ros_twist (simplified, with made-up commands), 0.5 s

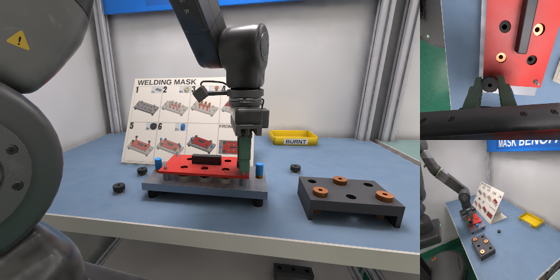R 416 -157 91, 0 0 -100, 96 27 0, 25. Base. Camera -9 -212 265, 92 28 -28, 28 -96 -2

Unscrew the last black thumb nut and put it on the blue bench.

twist: {linear: {x: 0.011, y: -0.009, z: 0.046}, angular: {x: 0.00, y: 0.00, z: -0.28}}
gripper: {position: 0.000}
cmd_vel: {linear: {x: 0.000, y: 0.000}, angular: {z: 0.000}}
